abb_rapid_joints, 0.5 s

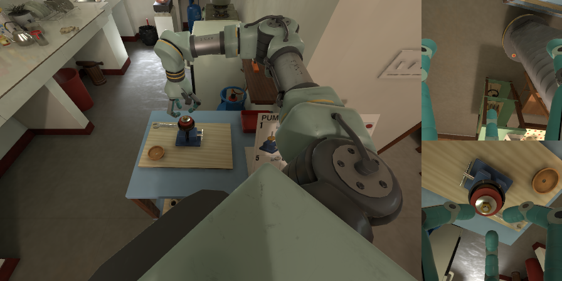R joints 96 48 -102 95 -117 99 149, 524 -289 208, -1 0 -100, 68 74 0, 36, tips 0 -31 134, 20 12 132, -20 12 132. L joints 126 46 -101 109 -102 120 -68, 422 230 428, 0 0 -100, 0 -100 0, 142, tips 0 82 147, 71 -41 147, -71 -41 147. Torso joints 496. Base. Head -41 53. Camera 83 -50 664, 45 -40 -80, -66 -75 0
T_ROB_R: MoveAbsJ [95.9,47.7,-101.8,94.5,-116.7,98.7,148.6], vmax, fine, tool0;
T_ROB_R: g_MoveTo 36.1;
T_ROB_R: Set_thumb [0.0,-31.1,134.3];
T_ROB_R: Set_index [20.4,11.8,132.4];
T_ROB_R: Set_middle [-20.2,11.8,132.5];
T_ROB_L: MoveAbsJ [126.2,46.4,-100.7,109.3,-102.3,119.6,-68.3], vmax, fine, tool0;
T_ROB_L: g_MoveTo 142.1;
T_ROB_L: Set_thumb [0.0,82.0,146.6];
T_ROB_L: Set_index [71.1,-41.0,146.5];
T_ROB_L: Set_middle [-71.1,-41.0,146.5];
Set_torso [496.4];
Set_base [0.0,0.0,0.0];
Set_head [-41.3,52.6];

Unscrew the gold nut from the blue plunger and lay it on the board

T_ROB_R: MoveAbsJ [94.2,47.6,-101.7,94.2,-117.5,97.2,149.8], vmax, fine, tool0;
T_ROB_R: g_MoveTo 27.1;
T_ROB_R: Set_thumb [0.0,-21.9,132.8];
T_ROB_R: Set_index [19.3,10.9,132.4];
T_ROB_R: Set_middle [-18.5,11.1,132.6];
Set_base [0.0,-0.3,0.0];
